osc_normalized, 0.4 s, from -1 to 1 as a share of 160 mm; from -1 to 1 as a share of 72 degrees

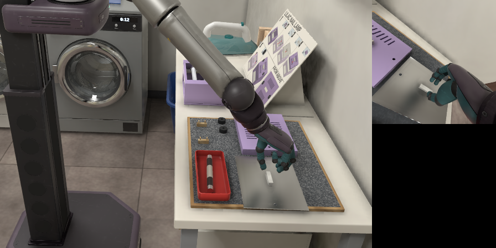R 635 -387 62, 0 0 -100, 100 -1 0, 25, tips 15 27 124, 24 67 125, 6 66 125, -9 40 66, -21 39 59. Base. Camera 369 -1260 685, 4 86 -50, 100 -1 5

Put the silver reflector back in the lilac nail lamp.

[0.002, 0.001, -0.163, 0.000, 0.000, 0.000, 0.41, 0.000, 0.000, 0.000, 0.000, 0.000, 0.000, 0.000, 0.000, 0.000, 0.000, 0.000, 0.000, 0.000, 0.000, 0.000, 0.000, 0.000, 0.000]
